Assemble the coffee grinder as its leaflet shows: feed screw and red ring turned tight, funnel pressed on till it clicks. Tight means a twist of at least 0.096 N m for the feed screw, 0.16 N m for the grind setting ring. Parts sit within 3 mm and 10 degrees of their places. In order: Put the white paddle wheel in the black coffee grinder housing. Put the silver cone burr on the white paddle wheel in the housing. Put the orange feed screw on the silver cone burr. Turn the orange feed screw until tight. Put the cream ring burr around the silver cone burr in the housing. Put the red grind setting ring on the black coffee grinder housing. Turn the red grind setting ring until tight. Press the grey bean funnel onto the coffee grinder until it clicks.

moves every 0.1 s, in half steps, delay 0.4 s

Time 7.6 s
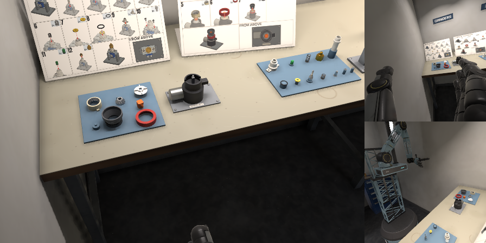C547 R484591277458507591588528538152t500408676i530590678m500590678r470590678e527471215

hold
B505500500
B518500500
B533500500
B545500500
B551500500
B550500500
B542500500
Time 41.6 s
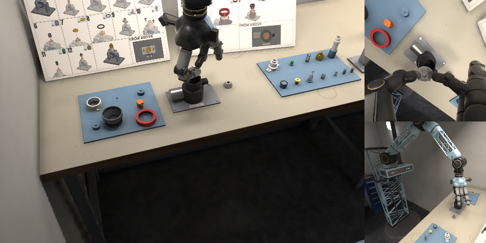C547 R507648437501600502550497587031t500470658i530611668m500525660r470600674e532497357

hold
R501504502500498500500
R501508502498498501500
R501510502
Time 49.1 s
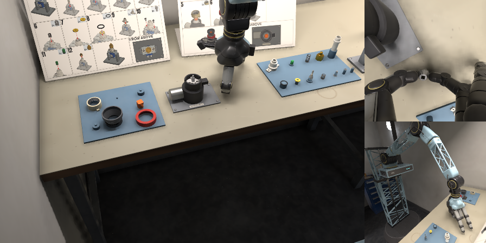C547 R535671453501600504522496597022t500472658i530618663m500517660r470617664e550513378

R410446458499450498500i500497502r500492505
R414470460499456498500i500496503m500490495r500493504
R425486464500464500500
R446500473498474501500
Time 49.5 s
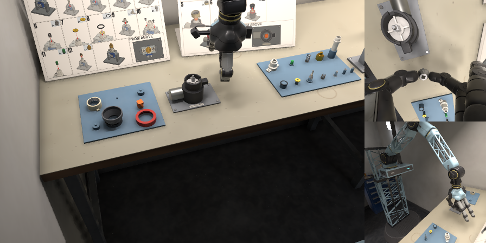C547 R528656449499600504496496600021t500473658i530612668m500517661r470607670e551501372

R466504484498482501500i500499500r500498501
R485506494
hold
R499500498i500496502r500498500
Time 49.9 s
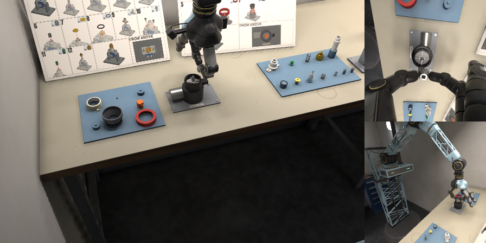C547 R511648441499600504464496593021t500473659i530608670m500518661r470599675e547496366

R500500500500500500500i500494503
Ri500494503r500498500
R500502497500496500500i500495503
R499506496500492500500i500495502
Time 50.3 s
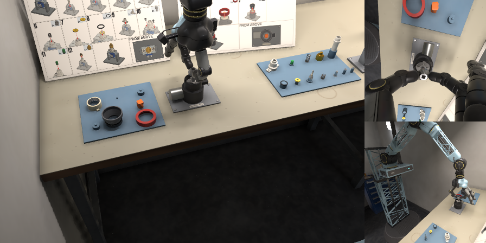C547 R506649439498600503457496590021t500473659i530606671m500518661r470598675e545496366

R500508497
R502510499
R503508500i500498501
R501508502
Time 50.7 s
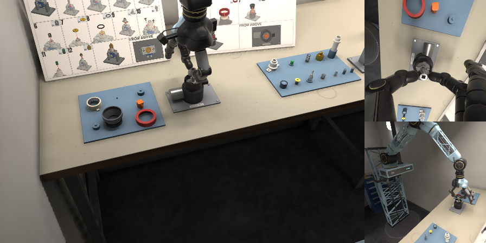C547 R506649439498600503456496590021t500473659i530600674m500518661r470595676e545496366

R500506500
R500506500
R500506500
R500506500
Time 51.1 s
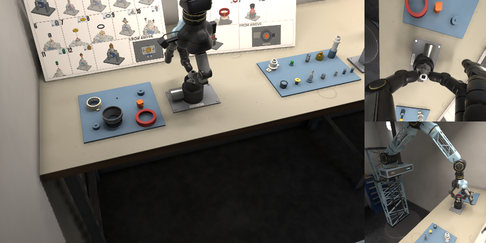C547 R506651438498600503454496589021t500473659i530596676m500518661r470595676e545497366

R500506500
R500506500
R500506500
R500504500
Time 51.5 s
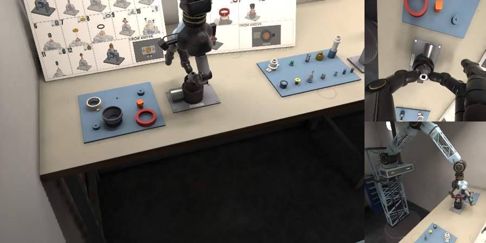C547 R506653438498600503454496589021t500473659i530595676m500518661r470595676e545499367

R500502500
hold
hold
Rt500503499m500495498
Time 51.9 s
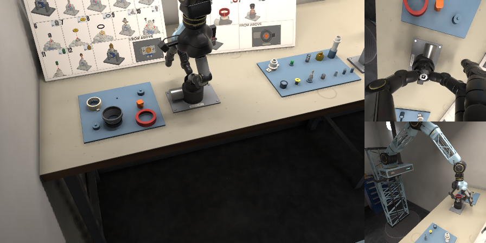C547 R506654438498600503454497589021t500473659i530595676m500517661r470595676e545499367

Rt500501500m500499500
Rt500499500m500501500
hold
Rt500498500m500502500
Rt500498500i500502499m500503500r500502499
R502500499t500494500i500504498m500506500r500504498
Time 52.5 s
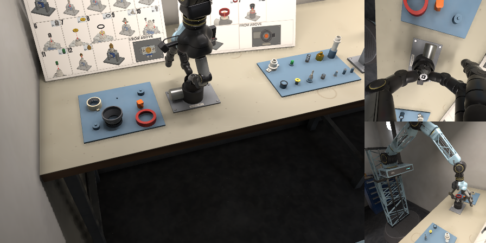C547 R506655438498600503454497589021t500473659i530595676m500518661r470595676e545500368

Rt500491500i500516491m500510499r500516492
Rt500487500i500517490m500512499r500520489
Rt500491501i500516490r500516490
R500500500i500514490r500514490
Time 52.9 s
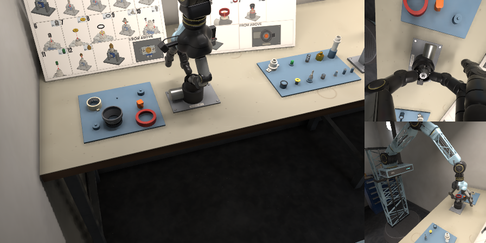C547 R506655438498600503454496589025t500471658i530595676m500520661r470595675e545500368

Rt500501500i500511492r500510492
Rt500503499i500508493r500507494
R500498500t500505499i500505496
Rr500503497
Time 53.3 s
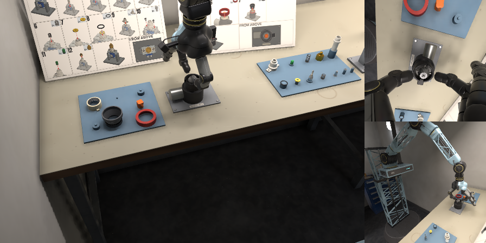C547 R506655438498600503454496589048t500460659i530614665m500532660r470615665e545499367

Rr500503497
R500494500
R500488500t500501500r500503497
R502478499r500503497
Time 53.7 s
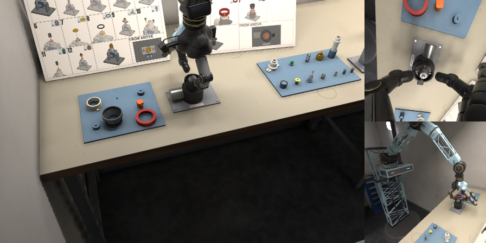C547 R506654438498600503454496589046t500463658i530625657m500533660r470620661e545499367

R502470499r500506494
R500470500
R500476500r500507494
R500484500
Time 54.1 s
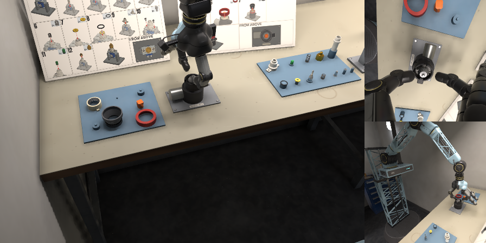C547 R506653438498600503454496589045t500465658i530625657m500533660r470618663e545499367

Rr500503497
Rr500503497
Rr500503497
hold
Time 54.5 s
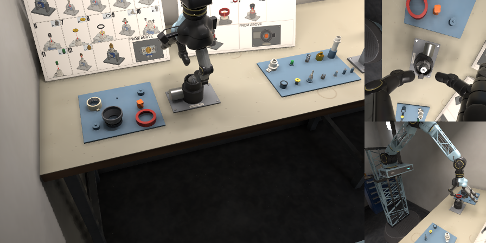C547 R506647438498600503454496589044t500465658i530625657m500533660r470621661e546495365

Rt500498503m500502503
Rt500490511m500514512
Rt500466520m500535519
Rt500455517m500543515r500504496
Rt500455507m500536506
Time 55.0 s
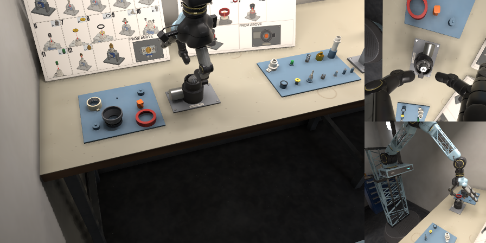C547 R506647438498600503454496589044t500465658i530625657m500533660r470622660e546495365

Rm500524499
Rt500486497
hold
hold
